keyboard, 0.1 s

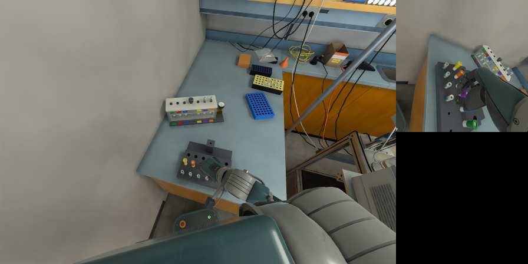R 39 632 176, -3 100 7, -65 -7 76, 16, tips 15 32 124, 24 63 125, 6 62 125, -10 41 66, -21 39 59. Base. Head -13 58. Camera 737, 0 85 53, 100 0 0

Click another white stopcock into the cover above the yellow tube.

> f1 s2 x1
